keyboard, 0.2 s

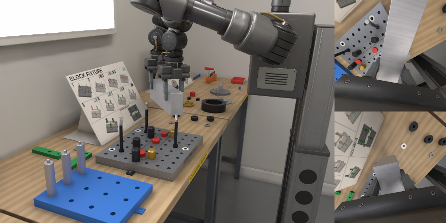R -31 313 1289, 1 100 1, 94 -1 35, 50. L 31 312 1121, 1 100 0, 94 -1 34, 50. Base. Camera 514, 1 32 95, 100 -3 0

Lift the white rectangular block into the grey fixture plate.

R> d2 f1 s12 e8 x13 L> a21 s19 e7 x13
